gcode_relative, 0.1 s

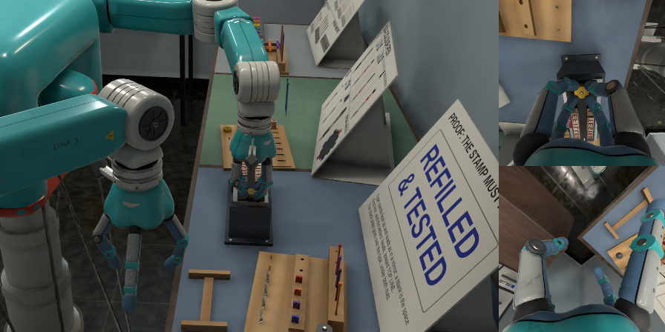R 343 -360 180, 0 0 -100, 100 8 0, 57, tips 0 -35 123, 96 0 109, 0 35 123, -95 0 110. L 463 -34 104, 0 0 -100, -68 -73 0, 16, tips 0 14 122, 15 0 123, 0 -15 122, -15 0 122. Base. Camera 516 -965 678, -5 87 -49, 100 9 5

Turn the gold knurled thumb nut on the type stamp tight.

T2 G91 G1 X0.0 Y0.0 Z0.0 A0.0 B0.0 C-2.7 S1.2
T2 M100 (thumb) 0.0 -4.9 -3.9
T2 M100 (index) -6.2 0.0 -6.8
T2 M100 (middle) 0.0 6.4 -6.7
T2 M100 (ring) 4.5 0.0 -5.0
